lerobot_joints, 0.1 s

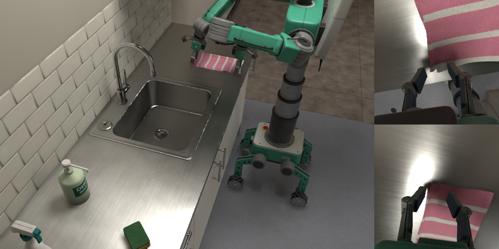R joints 109 -18 45 61 -57 -55 65, 577 92 37, 21 0 -98, 1 -100 0, 42. L joints 109 21 61 133 -96 -63 110, 314 103 33, 7 0 -100, 0 -100 0, 42. Torso joints 368. Base. Camera 55 1718 1124, 24 -69 -69, -95 -32 -1
{"right_j1.pos": 108.6, "right_j2.pos": -17.6, "right_j3.pos": 45.4, "right_j4.pos": 60.6, "right_j5.pos": -56.9, "right_j6.pos": -54.6, "right_j7.pos": 64.6, "right_grip.pos": 37, "left_j1.pos": 109.2, "left_j2.pos": 20.9, "left_j3.pos": 60.9, "left_j4.pos": 133.1, "left_j5.pos": -95.8, "left_j6.pos": -63.3, "left_j7.pos": 110.0, "left_grip.pos": 37, "t1.pos": 368.1, "forward.pos": 0.0, "left.pos": 0.0, "turn_left.pos": 0.0}

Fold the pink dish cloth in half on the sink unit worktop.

{"right_j1.pos": 107.2, "right_j2.pos": -18.3, "right_j3.pos": 44.4, "right_j4.pos": 60.0, "right_j5.pos": -57.2, "right_j6.pos": -53.5, "right_j7.pos": 65.0, "right_grip.pos": 37, "left_j1.pos": 107.8, "left_j2.pos": 20.7, "left_j3.pos": 59.1, "left_j4.pos": 132.8, "left_j5.pos": -98.3, "left_j6.pos": -62.2, "left_j7.pos": 110.6, "left_grip.pos": 37, "t1.pos": 368.1, "forward.pos": -0.1, "left.pos": 0.1, "turn_left.pos": 0.0}
